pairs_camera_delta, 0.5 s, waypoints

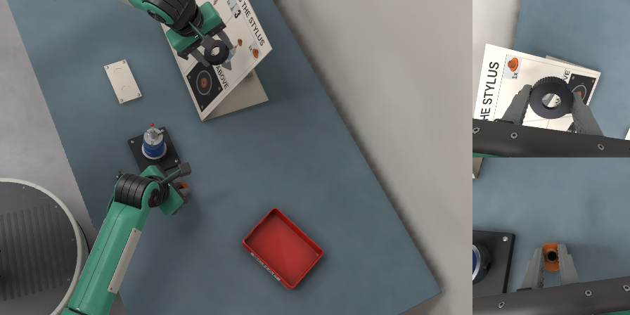R -134 73 1271, 33 0 94, 64 74 -22, 19. L -45 -233 1163, 40 31 86, -82 55 19, 54. Camera 1232, 11 -38 -92

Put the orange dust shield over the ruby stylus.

R: position x=-6 y=-81 z=-115 rotation rx=+0.4 ry=-2.7 rz=-5.9 grip=-6 | L: position x=+0 y=+0 z=+0 grip=-8
